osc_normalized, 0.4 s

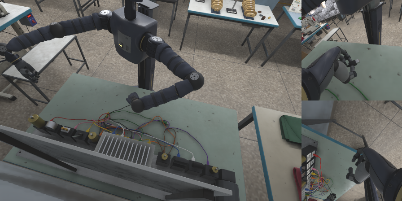R 656 -242 153, -24 91 -34, 9 -33 -94, 10, tips 18 29 107, 18 65 108, 6 43 74, -10 41 66, -22 40 59. L 303 292 63, -27 -3 -96, 30 95 -12, 5, tips 18 -32 106, 18 -60 108, 7 -46 62, -10 -43 56, -22 -42 50. Base. Camera 684 677 862, -46 -34 -82, -65 76 5

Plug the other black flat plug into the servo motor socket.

[0.000, 0.000, 0.000, 0.000, 0.000, 0.000, 0.78, 0.000, 0.000, 0.000, 0.000, 0.000, 0.000, 0.000, 0.000, 0.000, 0.000, 0.000, 0.000, 0.000, 0.000, 0.000, -0.010, 0.065, 0.010, 0.023, 0.000, -0.047, 1.00, 0.000, 0.000, 0.000, 0.000, 0.000, 0.000, 0.000, 0.000, 0.000, 0.000, 0.000, 0.000, 0.000, 0.000, 0.000, 0.000, 0.000, 0.000]
